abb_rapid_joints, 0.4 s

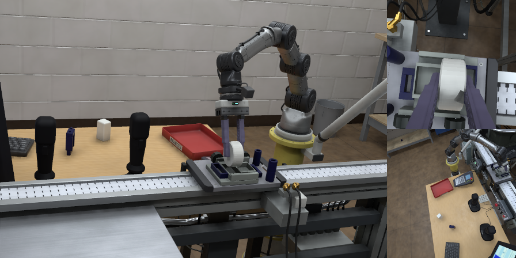R joints -34 37 8 59 23 63 116, 457 413 276, 0 42 -91, 100 0 0, 30. Camera 1083 1571 842, -37 -85 -37, -93 35 12
MoveAbsJ [-34.3,37.5,7.7,59.0,23.1,62.9,116.0], vmax, fine, tool0;
g_MoveTo 29.9;

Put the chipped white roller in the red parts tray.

MoveAbsJ [-33.9,37.7,3.8,54.1,21.9,71.3,118.7], vmax, fine, tool0;
g_MoveTo 0.0;
